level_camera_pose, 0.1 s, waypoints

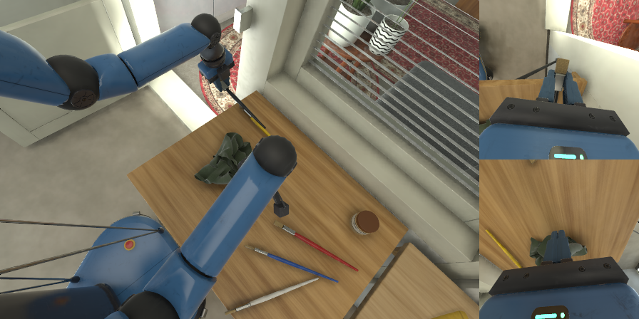R 75 590 210, -9 99 11, -76 0 -65, 1. L 1 616 573, 20 97 16, 75 -26 61, 20. Base. Camera 679, 9 90 43, 100 -9 0
R519647302491599511424500435001 L500654393520597516575474561020 B500500500

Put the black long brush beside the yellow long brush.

R519647302491599511424500435004 L508654390524595519573470561011 B499500500
